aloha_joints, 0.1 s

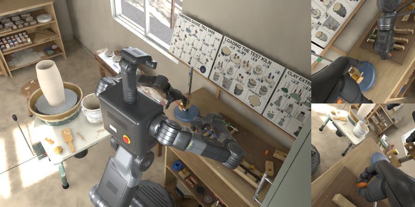R joints 54 49 -77 103 87 -48 -50, 402 -125 30, 13 2 -99, 0 100 2, 8, tips 15 35 125, 23 58 126, 6 58 126, -10 42 58, -21 41 52. L joints 58 28 -65 129 42 -94 51, 365 25 176, -1 6 -100, -86 52 4, 96, tips 15 12 123, 24 -105 124, 6 -106 126, -10 -40 66, -21 -39 60. Torso joints 381. Base. Camera -613 -739 1315, 54 51 -67, 69 -72 0
[1.019, 0.496, -1.137, 2.243, 0.726, -1.648, 0.888, 1.00, 0.015, 0.012, 0.123, 0.024, -0.105, 0.124, 0.006, -0.106, 0.126, -0.010, -0.040, 0.066, -0.021, -0.039, 0.060, 0.940, 0.859, -1.339, 1.798, 1.512, -0.836, -0.865, 0.08, 0.015, 0.035, 0.125, 0.023, 0.058, 0.126, 0.006, 0.058, 0.126, -0.010, 0.042, 0.058, -0.021, 0.041, 0.052, 0.381, 0.000, 0.000, 0.000]

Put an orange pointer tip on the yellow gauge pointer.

[1.019, 0.496, -1.137, 2.243, 0.726, -1.648, 0.888, 0.78, 0.015, -0.006, 0.124, 0.024, -0.093, 0.126, 0.006, -0.094, 0.125, -0.010, -0.041, 0.065, -0.021, -0.039, 0.060, 0.940, 0.859, -1.340, 1.796, 1.512, -0.837, -0.867, 0.08, 0.015, 0.034, 0.125, 0.024, 0.058, 0.126, 0.006, 0.058, 0.126, -0.010, 0.042, 0.058, -0.021, 0.041, 0.052, 0.381, 0.000, 0.000, 0.000]
